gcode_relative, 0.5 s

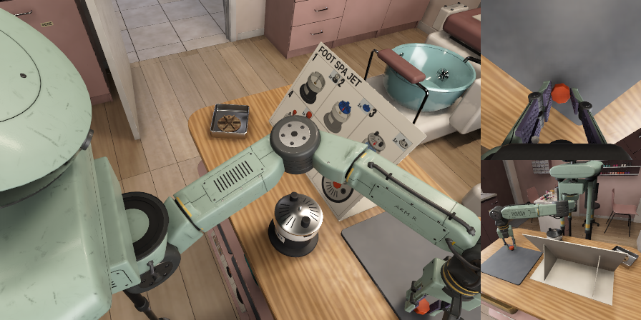R 731 -272 42, 0 0 -100, 67 -74 0, 32. Base. Camera 294 -310 752, 25 60 -76, 92 -39 0

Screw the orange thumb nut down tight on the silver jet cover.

G91 G1 X-15.5 Y25.1 Z47.0 A-0.1 B-0.2 C5.0 S22.8
